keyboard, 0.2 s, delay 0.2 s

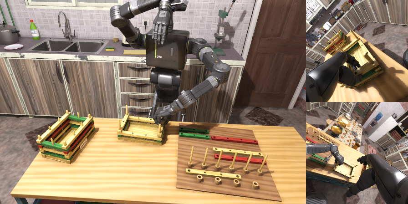R 63 304 1099, 0 100 0, -26 0 -97, 96, tips 15 -12 123, 21 106 124, 4 106 125, -13 107 122, -28 104 102. L 62 720 911, -10 100 2, 98 10 -19, 18, tips 15 -29 124, 23 -62 126, 6 -62 125, -10 -43 56, -22 -42 51. Base. Camera 806, 1 54 84, 100 -2 0

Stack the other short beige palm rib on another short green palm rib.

L> f1 x15
